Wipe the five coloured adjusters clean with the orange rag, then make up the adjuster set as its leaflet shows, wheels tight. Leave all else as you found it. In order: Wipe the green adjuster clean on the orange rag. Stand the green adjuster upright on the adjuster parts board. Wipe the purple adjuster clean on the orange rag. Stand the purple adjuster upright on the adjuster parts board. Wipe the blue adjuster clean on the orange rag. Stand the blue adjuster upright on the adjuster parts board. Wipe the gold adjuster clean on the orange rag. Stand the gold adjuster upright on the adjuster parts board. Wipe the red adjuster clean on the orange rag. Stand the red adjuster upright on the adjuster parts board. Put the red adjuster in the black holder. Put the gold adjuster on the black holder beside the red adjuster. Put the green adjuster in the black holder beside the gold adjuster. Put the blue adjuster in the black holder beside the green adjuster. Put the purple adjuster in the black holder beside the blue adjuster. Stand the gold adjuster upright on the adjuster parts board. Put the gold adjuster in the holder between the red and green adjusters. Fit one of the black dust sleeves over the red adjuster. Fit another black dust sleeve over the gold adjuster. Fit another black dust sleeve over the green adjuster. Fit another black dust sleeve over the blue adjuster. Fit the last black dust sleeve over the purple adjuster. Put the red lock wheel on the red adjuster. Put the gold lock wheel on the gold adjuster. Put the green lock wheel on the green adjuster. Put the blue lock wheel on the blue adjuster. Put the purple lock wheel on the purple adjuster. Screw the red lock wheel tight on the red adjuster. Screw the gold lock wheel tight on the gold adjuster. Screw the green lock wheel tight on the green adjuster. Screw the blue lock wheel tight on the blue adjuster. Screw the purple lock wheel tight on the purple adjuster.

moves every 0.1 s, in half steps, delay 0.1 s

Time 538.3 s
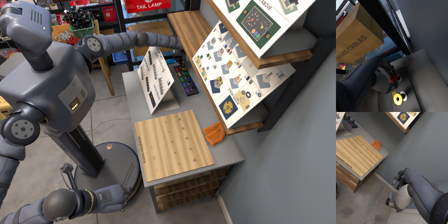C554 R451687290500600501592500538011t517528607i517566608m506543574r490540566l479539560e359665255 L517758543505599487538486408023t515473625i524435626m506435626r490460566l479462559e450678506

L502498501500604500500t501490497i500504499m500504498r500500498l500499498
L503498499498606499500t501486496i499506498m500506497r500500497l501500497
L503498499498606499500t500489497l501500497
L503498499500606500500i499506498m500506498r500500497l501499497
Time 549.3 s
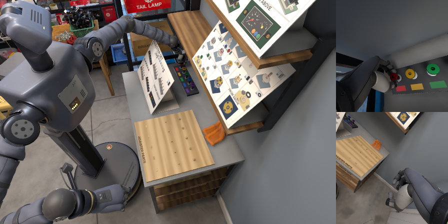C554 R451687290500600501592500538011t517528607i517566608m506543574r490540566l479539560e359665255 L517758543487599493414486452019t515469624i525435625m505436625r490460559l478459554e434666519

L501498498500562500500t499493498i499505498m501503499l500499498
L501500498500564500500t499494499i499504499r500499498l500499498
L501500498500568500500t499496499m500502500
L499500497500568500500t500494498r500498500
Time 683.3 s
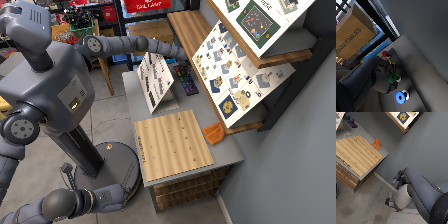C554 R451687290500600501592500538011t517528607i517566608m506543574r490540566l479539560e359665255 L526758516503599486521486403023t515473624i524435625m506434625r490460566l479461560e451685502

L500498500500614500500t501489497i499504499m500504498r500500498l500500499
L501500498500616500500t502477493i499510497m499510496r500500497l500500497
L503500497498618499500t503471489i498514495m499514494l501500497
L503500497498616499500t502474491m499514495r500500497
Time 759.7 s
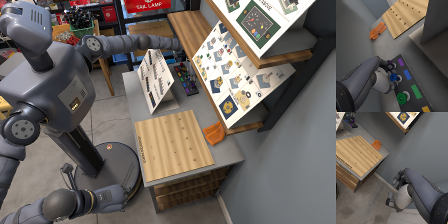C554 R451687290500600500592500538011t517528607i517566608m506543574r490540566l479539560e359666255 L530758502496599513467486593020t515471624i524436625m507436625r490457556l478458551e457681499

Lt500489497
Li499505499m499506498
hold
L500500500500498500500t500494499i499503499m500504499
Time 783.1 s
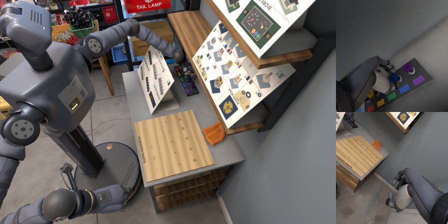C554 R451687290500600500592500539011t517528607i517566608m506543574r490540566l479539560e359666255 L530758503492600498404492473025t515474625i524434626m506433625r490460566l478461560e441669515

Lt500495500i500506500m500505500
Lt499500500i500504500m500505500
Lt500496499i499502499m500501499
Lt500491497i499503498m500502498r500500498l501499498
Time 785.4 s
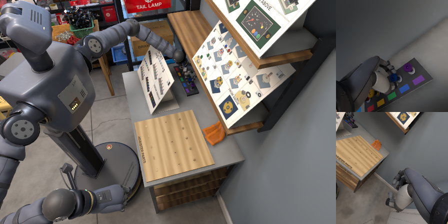C554 R451687290500600501592500538011t517528607i517566608m506543574r490540566l479539560e359666255 L530758503492600498404492473026t515474624i524434626m506432626r491458558l478459552e441669515

Lt500502500i500496500m500498500r499501502l500500502
Ll500500503
Lr500501506l500501503
Ll501502503
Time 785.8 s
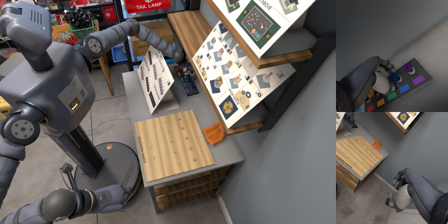C554 R451687290500600500592500539011t517528607i517566608m506543574r490540566l479539560e359666255 L530758503492600498404492473031t515476624i524430626m506430626r490459561l478460555e441669515

Lr500500504l501502503
Li500501500r500500502l501500504
Lr500500502l500500502
hold
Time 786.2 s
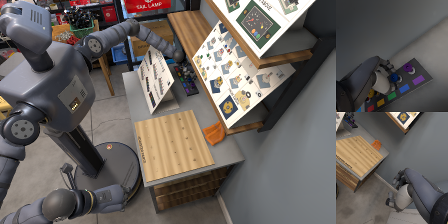C554 R451687290500600500592500539011t517528607i517566608m506543574r490540566l479539560e359666255 L530758503492600498404492473030t515476624i524431626m506430626r490460566l478461559e441669515

Ll500500501
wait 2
Le504492500
hold
L500498500e509486499
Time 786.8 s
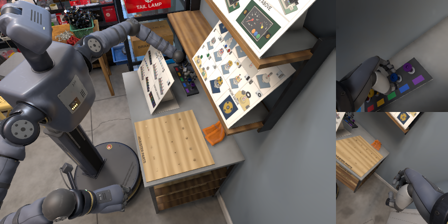C554 R451687290500600500592500538011t517528607i517566608m506543574r490540566l479539560e359666255 L530758503492600498404492473030t515476624i524431626m506430626r490460566l479461560e442668515

Le511484498
hold
Le507488498
hold
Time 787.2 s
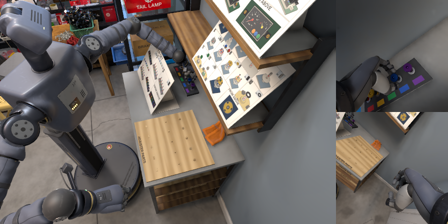C554 R451687290500600501592500539011t517528607i517566608m506543574r490540566l479539560e359666255 L530758503492600498404492473030t515476624i524431626m506430626r490460566l479461560e444665514

hold
hold
hold
L500492500i500499500
L501482498
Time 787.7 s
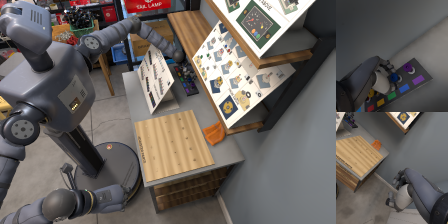C554 R451687290500600500592500538011t517528607i517566608m506543574r490540566l479539560e359666255 L530758503492600498404492473030t515476624i524431626m506430626r490460566l479461560e444665514

L501470496
L503464486499500502500
L513472458498500506500
L524484434497500508500
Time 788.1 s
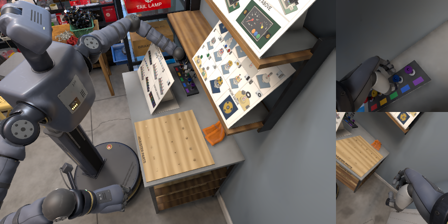C554 R451687290500600500592500539011t517528607i517566608m506543574r490540566l479539560e359666255 L531751499491600497404490472031t515476624i524430626m506430626r490460566l479461560e443663515

L524498436499502508500
L518502458
L510502480499500502500
hold
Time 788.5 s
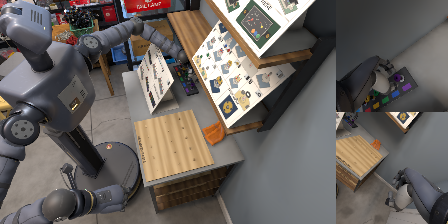C554 R451687290500600501592500538011t517528607i517566608m506543574r490540566l479539560e359666255 L535751489487599497405486473031t515476624i524430626m506430626r490460566l479461560e449666511

hold
hold
hold
hold
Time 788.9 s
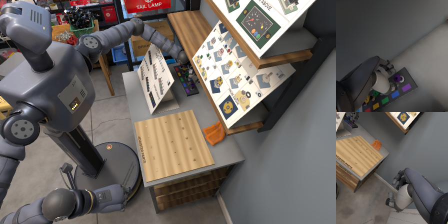C554 R451687290500600500592500539011t517528607i517566608m506543574r490540566l479539560e359666255 L535751489487599496405486473031t515476624i524430626m506430626r490460566l479461560e449666511

hold
hold
L497500501499458502500i500501500
L499502502499416502500
L500506500500398500500e535516470
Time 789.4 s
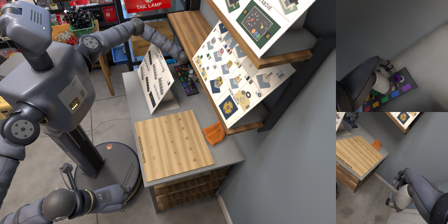C554 R451687290500600500592500539011t517528607i517566608m506543574r490540566l479539560e359666255 L534751489487599493412485455030t515476624i524431626m506430626r490460566l479461560e451668509

L499510502502394501500
L499514504502394501500
L497520503502394501500
L496524505502394501500
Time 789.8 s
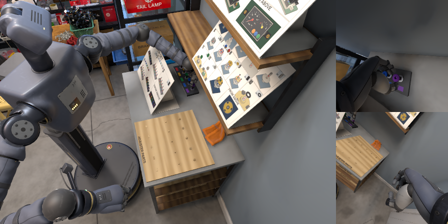C554 R451687290500600500592500538011t517528607i517566608m506543574r490540566l479539560e359666255 L534754490495599486468485406030t515476624i524431626m506430626r490460566l479461560e460673500

L496522500502402501500
L496514499502438501500
hold
hold
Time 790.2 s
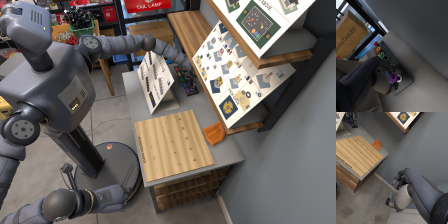C554 R451687290500600501592500538011t517528607i517566608m506543574r490540566l479539560e359666255 L534758490503599487523486404030t515476624i524431626m506430625r490460566l479461560e465678491

hold
hold
hold
hold
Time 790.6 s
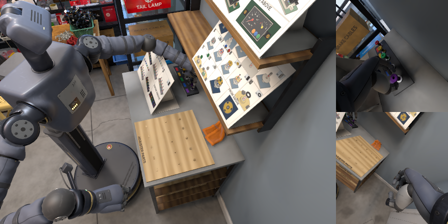C554 R451687290500600500592500539011t517528607i517566608m506543574r490540566l479539560e359666255 L534758490503599487523486404030t515476624i524431626m506430625r490460566l479461560e465678491

L500500500498504499500t500497500i500504500m500503500
L500500500498514499500t500495500i500505500m500505500e497490509
L501500503500550500500t500495500m500505500
L504498501500588500500t501493499i499505499m500504499r500500499l500500499
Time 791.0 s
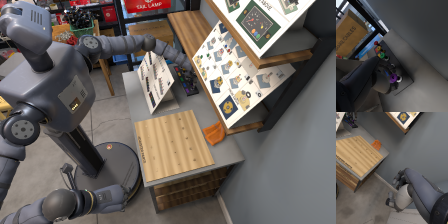C554 R451687290500600501592500538011t517528607i517566608m506543574r490540566l479539560e359666255 L534758490502599486514486402023t515473624i524435626m506434626r490460566l479461560e464676494

L500500500500608500500t501486496i498508497m500506497r500500497l501500497
L501500498500612500500t501485495m499507497
L501500498500612500500t500488496i499506498m499505498r500500497l501499497e457470548
L501498496498612499500i499507498m500506498r500500497l501500497
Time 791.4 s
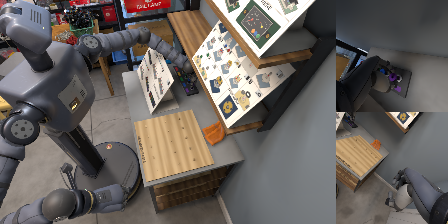C554 R451687290500600501592500539011t517528607i517566608m506543574r490540566l479539560e359666255 L534758490491599489442486420019t516470624i523436625m506435625r490460563l479461557e455671505

L501498496498604499500t500487497i499508498
L501498498499596497500t500486496m500507497r500500497l500500498e482480521
L501498498499584497500r500500497l500500498
L501498498498574499500t500487496i499507498m500506498l500500498
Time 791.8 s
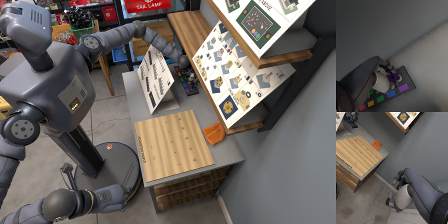C554 R451687290500600500592500538011t517528607i517566608m506543574r490540566l479539560e359666255 L534758490486599498403486481019t515471624i523437625m506435625r491460560l479461554e450667510

L501500498498568499500t500488497r499499498l500499498
L500500500498564499500t500489498i500506499m500505499
L498498499500562500500t500490498r500499498
L498500499500566500500t500491498i499505499m500504499r500499499l500499499
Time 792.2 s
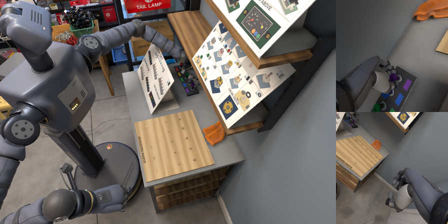C554 R451687290500600501592500538011t517528607i517566608m506543574r490540566l479539560e359666255 L534758489487599504405486529020t515471624i524437625m506435625r490459558l479460552e450668509

L499500497500570500500t500496499i499503499m500502499
L499500497500580500500i499502499r500499501l500499501
L498500499500590500500t500497499r500500502l500500502
L498500499500596500500i500502500r500500503l501501503
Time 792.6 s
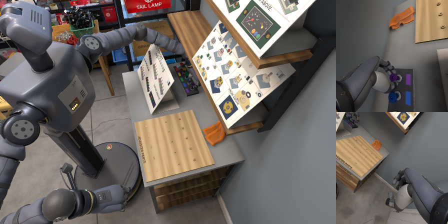C554 R451687290500600500592500538011t517528607i517566608m506543574r490540566l479539560e359666255 L534758489490599510434486574021t515472625i524436625m507435625r490458557l478459552e455675504

L498500499501600498500t500496499
L496500499500580500500t500493498i500503499m500503499
L498500499502540501500i499504499r500500499l500500499
L500500500502512501500
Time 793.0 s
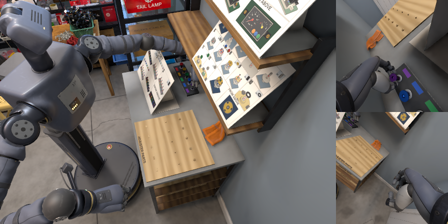C554 R451687290500600500592500538011t517528607i517566608m506543574r490540566l479539560e359666255 L534758489498599513488487598021t515471624i524437625m507435625r490458560l479460554e464679492

Lm500504499
L499498502
hold
L500500500500498500500t500496499i500502499m500502499
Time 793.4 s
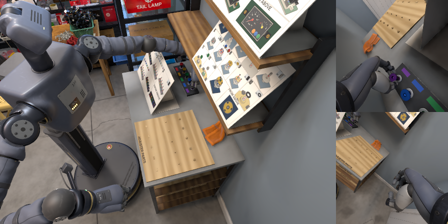C554 R451687290500600500592500539011t517528607i517566608m506543574r490540566l479539560e359666255 L534758489499599514490486599020t515471624i524437626m507435625r490459559l479460553e465679491

L500500500500492500500t500499500i500501500m500501500
L501500503502478501500t500501500i500499500m500499500
L501494503502444501500t500502500i500497500m500497500
L501490503500414500500t500503500i500496500m500496500
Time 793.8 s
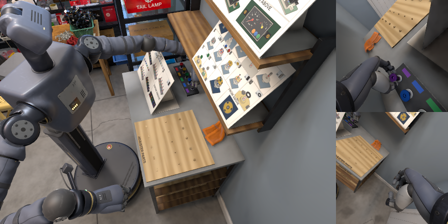C554 R451687290500600501592500538011t517528607i517566608m506543574r490540566l479539560e359666255 L534758489496599514478485596023t514473624i524436626m507434625r490459559l479460553e460678497

L501488503499406497500
L500490500499408497500i500496500m500499500r500500502l500500502
L500492500498416499500l500500503
L502496501498424499500i500499500l500500503
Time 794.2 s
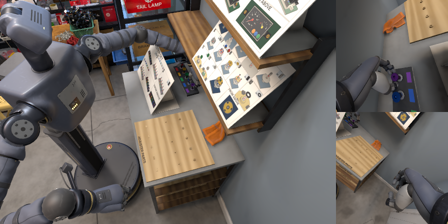C554 R451687290500600500592500539011t517528607i517566608m506543574r490540566l479539560e359666255 L534756490489599509423486562029t514475624i524431626m507431625r490459560l479460554e450672509

L502498501500428500500r500500502l500500503
L500500500500430500500
L500500500500432500500r500500502
L501500503500430500500t501500500r500500502l500500501
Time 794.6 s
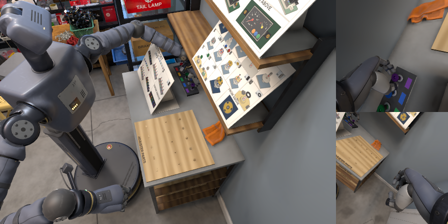C554 R451687290500600500592500538011t517528607i517566608m506543574r490540566l479539560e359666255 L534755489486599502402486515029t514475624i524431626m507431625r490459562l478460558e448668511

L501500503500424500500
L499500502500412500500r500500502
L499500502500402500500l501501501
L499498502501394498500
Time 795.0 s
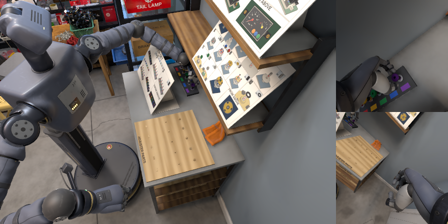C554 R451687290500600500592500539011t517528607i517566608m506543574r490540566l479539560e359666255 L534755490487599494410485458029t515475624i524431626m507431625r490459564l478460558e450670509

L499502502502390501500r500501501
L499506502502388501500
L497510501499386502500
L496512500499386502500e550530435
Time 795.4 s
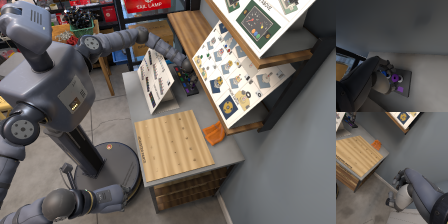C554 R451687290500600500592500538011t517528607i517566608m506543574r490540566l479539560e359666255 L534756490496599487467486406029t515475624i524431626m507431625r490460566l479461559e458677500

L496512499499400502500e544524438
L497508497501442503500e529514457
L496504499
hold
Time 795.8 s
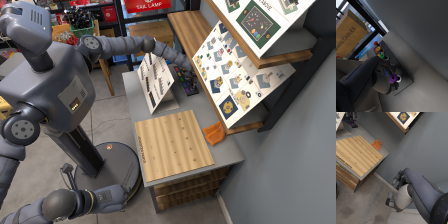C554 R451687290500600501592500538011t517528607i517566608m506543574r490540566l479539560e359666255 L534758490503599487523486404029t515475624i524431626m507431625r490460566l479461559e464680491

hold
hold
hold
hold
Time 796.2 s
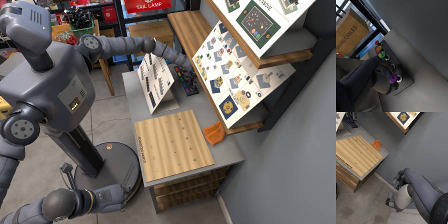C554 R451687290500600500592500539011t517528607i517566608m506543574r490540566l479539560e359666255 L534758490503599487523486404029t515475624i524431626m507431625r490460566l479461559e464680491

hold
hold
L500498500500504500500t500495500i500505500m500505500
L501498498500514500500
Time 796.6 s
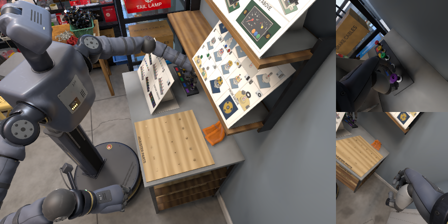C554 R451687290500600500592500538011t517528607i517566608m506543574r490540566l479539560e359666255 L534758490503599487523486404029t515475624i524431626m507431625r490460566l479461559e464680491

L502498501500550500500t500498500i500502500m500501500
L504500501498588499500t500493499i499504499m499503499
L502500501498608499500t501486496i499507498m499506498r500500497l500500497
L500500500500612500500t501483495i499509497m499508497
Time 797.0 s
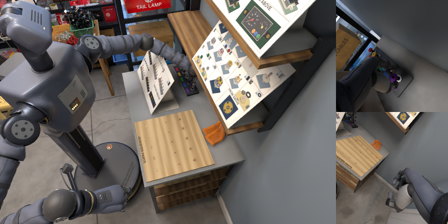C554 R451687290500600501592500539011t517528607i517566608m506543574r490540566l479539560e359666255 L534758490496599486478486403021t515471624i524435626m506435625r490460566l479461559e458677500

L501500498501612498500t501486495r500500497l501500497e460464549
L501500496498610499500t500488497r500500497l501499498
L501498496498606499500t500489497l501499498
L501500498498602499500i499507498r500500497l500500498
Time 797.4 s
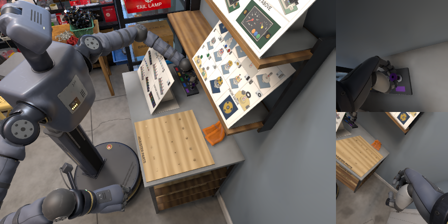C554 R451687290500600501592500539011t517528607i517566608m506543574r490540566l479539560e359666255 L534758489487599493415485449019t516470624i524436625m505436625r491460561l479460555e450671509

L501500498498588499500i499506499m501506498r499500497l500500498
L500498500499576497500t499489497l500500498
L501498498499568497500t499490497m500505499r500499498l500499498
L501500498500566500500t499491498i498505499r500499498
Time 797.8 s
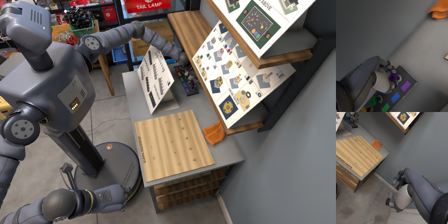C554 R451687290500600501592500538011t517528607i517566608m506543574r490540566l479539560e359666255 L534758489486599501401486509019t515470624i524436625m506436625r490460558l479460553e448670510

L501500498500566500500t500493498i499504499m500504499l500499499
L498500499500568500500t500494499m501503499r500499499l500499499
L498500499500574500500t500495499i499503499r500498500
L499500497500584500500t499496499i499502499m500502499r500499501l500500501
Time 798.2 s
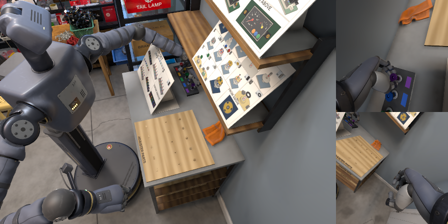C554 R451687290500600501592500538011t517528607i517566608m506543574r490540566l479539560e359666255 L534758489488599508417486554020t515471624i524436625m506435625r490459557l478459551e451674508

L499500497500592500500
L498500499500598500500t500496499r500501502l501501502
L498500499500598500500t500494498i500503499m500503499
L498500499500568500500t500491498i500504499m500504499
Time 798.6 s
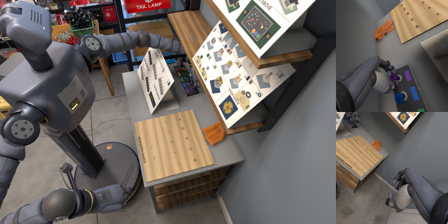C554 R451687290500600500592500538011t517528607i517566608m506543574r490540566l479539560e359666255 L534758489496599513469486594021t515471624i524436625m506435625r490458558l479459553e461680495

L498498499t500490498r499499498l500499499
L497498501502506501500t500489497i499505499m500505498
Ll500499498
Lt500492498m500505498r500499498
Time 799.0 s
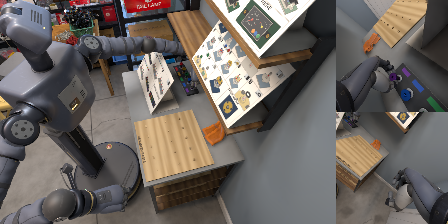C554 R451687290500600500592500539011t517528607i517566608m506543574r490540566l479539560e359666255 L534758489499599513490487599019t515470624i524436625m506435625r490458557l478458552e464681491

Lt500493498i499504499m500504499l500500499
L502500501502498501500t500496499i499502499m500502499r500500499
L502500501500492500500t500499500i500501500m500501500r500501501l500500501
L501498503500470500500t500501500i500499500m500499500
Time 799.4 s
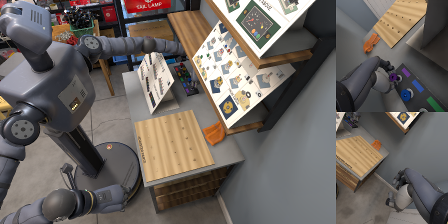C554 R451687290500600501592500538011t517528607i517566608m506543574r490540566l479539560e359666255 L534758489498599514488486598020t515471624i524436625m506435625r490457556l478458551e464681491

L501494503500434500500t500502500i500497500m500497500r500500501
L501488503501410498500t500503500i500496500m500496500
L499488502501406498500
L500490500498410499500i500497500m500499500r500500502l500500501
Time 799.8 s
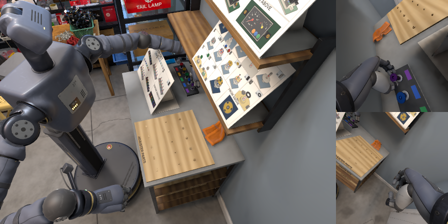C554 R451687290500600501592500539011t517528607i517566608m506543574r490540566l479539560e359666255 L534756490492599512443485581026t515474624i524433625m506432625r490458557l478458552e452677505

L503494499498418499500t500501500r500502503l500500503e473464533
L503498499500426500500t500501500r500503504l501502505
L502500501500428500500r500503504l501501503
L499500502498428499500
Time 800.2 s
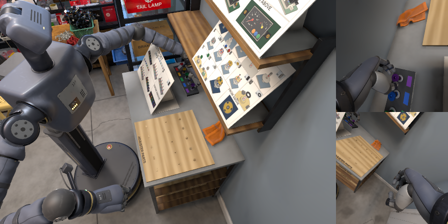C554 R451687290500600501592500538011t517528607i517566608m506543574r490540566l479539560e359666255 L534755489486599506408485536029t515475624i524431625m506431625r490460561l478460556e448671510

L499500502499428497500r500500502l500500502
L499500502500426500500r500500502e498508499
L501500503500414500500e503522492
L501500503500402500500r500499501
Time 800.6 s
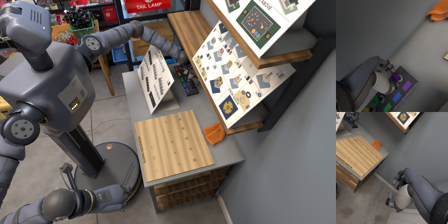C554 R451687290500600500592500538011t517528607i517566608m506543574r490540566l479539560e359666255 L534755489486599497402486484029t515475624i524430625m506431625r490461564l478460558e447672510

L500500504500394500500r500499501l500501501
L499498502502390501500r500499501
L497502501502388501500r500499501
L497506501500388500500l501500501
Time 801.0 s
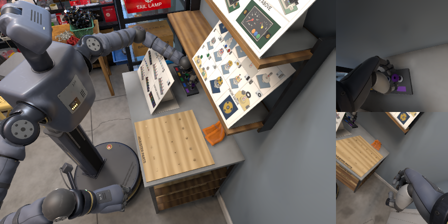C554 R451687290500600500592500538011t517528607i517566608m506543574r490540566l479539560e359666255 L534755490492599488442486420029t515475624i524430625m506431625r490460565l478461559e453678504

L497512501499388502500
L496514499499390502500
L495512496501422503500
L497504497501464503500
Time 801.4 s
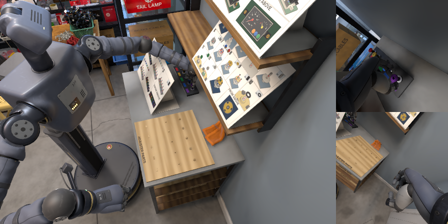C554 R451687290500600500592500538011t517528607i517566608m506543574r490540566l479539560e359666255 L534757490503599486515486402029t515475624i524430625m506431625r490460566l479461560e462685491

L498500499m500499500
hold
Lt500499500i500502500m500502500
L500500500500504500500t500495500i500505500m500505500
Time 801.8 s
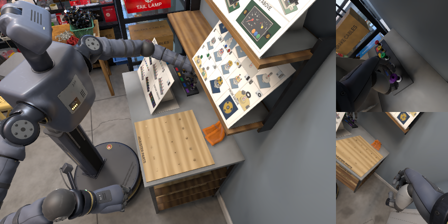C554 R451687290500600500592500539011t517528607i517566608m506543574r490540566l479539560e359666255 L534758490504599487523486404029t515475624i524430625m506431625r490460566l479461560e462686490

L500500500500508500500
L499500502500538500500t501495499m500502499
L502500501500578500500t501486496i499506498m500506497r500500498l500500498
L502500501500602500500t502479493i498509497m500509496r500500497e458470561
